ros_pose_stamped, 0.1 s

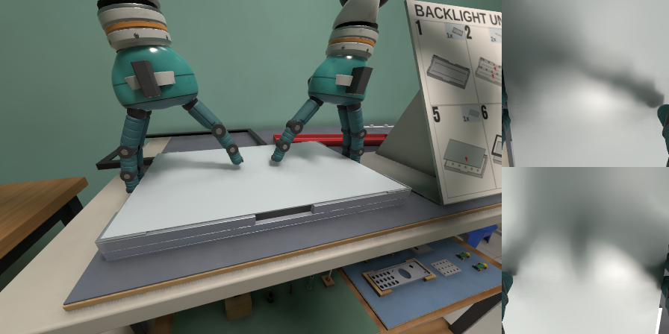R 430 -206 869, 0 13 -99, -1 -99 -13, 126, tips 0 -76 145, 12 76 146, -12 76 146. L 433 14 870, 0 -15 -99, 0 -99 15, 126, tips 0 75 145, 12 -75 147, -12 -75 146. Base. Head -14 26. Camera 190 -23 979, 87 -22 -44, -25 -97 0
right_pose: {position: {x: 0.4302, y: -0.2060, z: 0.8690}, orientation: {x: -0.998, y: 0.004, z: 0.003, w: 0.065}}
right_gripper: {position: 0.1261}
right_thumb: {thumb_x: 0.0000, thumb_y: -0.0755, thumb_z: 0.1454}
right_index: {index_x: 0.0115, index_y: 0.0757, index_z: 0.1457}
right_middle: {middle_x: -0.0115, middle_y: 0.0759, middle_z: 0.1462}
left_pose: {position: {x: 0.4327, y: 0.0140, z: 0.8697}, orientation: {x: 0.997, y: 0.000, z: 0.002, w: 0.073}}
left_gripper: {position: 0.1261}
left_thumb: {thumb_x: 0.0000, thumb_y: 0.0752, thumb_z: 0.1454}
left_index: {index_x: 0.0115, index_y: -0.0751, index_z: 0.1466}
left_middle: {middle_x: -0.0115, middle_y: -0.0750, middle_z: 0.1463}
base: {forward: 0.0000, left: 0.0000, turn_left: 0.000}
head: {pan: -0.249, tilt: 0.452}

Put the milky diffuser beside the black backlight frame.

right_pose: {position: {x: 0.4306, y: -0.2034, z: 0.8689}, orientation: {x: -0.998, y: 0.003, z: 0.002, w: 0.066}}
right_index: {index_x: 0.0115, index_y: 0.0724, index_z: 0.1474}
right_middle: {middle_x: -0.0115, middle_y: 0.0725, middle_z: 0.1467}
left_pose: {position: {x: 0.4324, y: 0.0128, z: 0.8701}, orientation: {x: 0.997, y: 0.000, z: 0.002, w: 0.074}}
left_index: {index_x: 0.0115, index_y: -0.0729, index_z: 0.1463}
left_middle: {middle_x: -0.0115, middle_y: -0.0732, middle_z: 0.1467}
